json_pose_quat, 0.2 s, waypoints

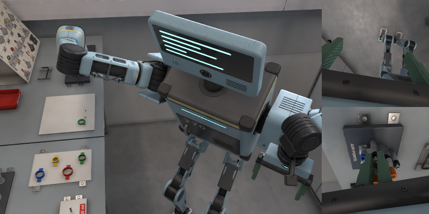R 45 -745 86, -7 -20 -98, 81 -59 6, 9. L 319 292 244, 0 0 -100, 0 -100 0, 110. Base. Camera 909 260 951, -65 -38 -66, -53 85 3
{"right": {"position": [0.045, -0.745, 0.086], "rotation": [0.073, 0.887, 0.449, -0.077], "gripper": 0.009}, "left": {"position": [0.319, 0.292, 0.244], "rotation": [0.000, 1.000, 0.000, 0.000], "gripper": 0.110}, "base": [0.000, 0.000, 0.000]}

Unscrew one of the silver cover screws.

{"right": {"position": [0.043, -0.744, 0.086], "rotation": [0.053, 0.750, 0.652, -0.094], "gripper": 0.000}}
